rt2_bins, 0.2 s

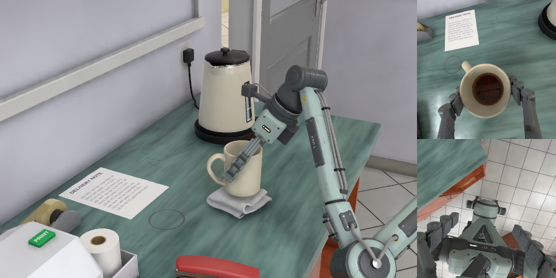R 332 27 329, 0 0 -100, 0 -100 0, 116. L 305 613 92, 37 38 -85, 72 -70 0, 77. Camera -591 962 614, 86 -27 -43, -30 -95 -1

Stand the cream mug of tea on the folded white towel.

0 128 128 128 128 128 128 0 126 128 118 128 128 129 120
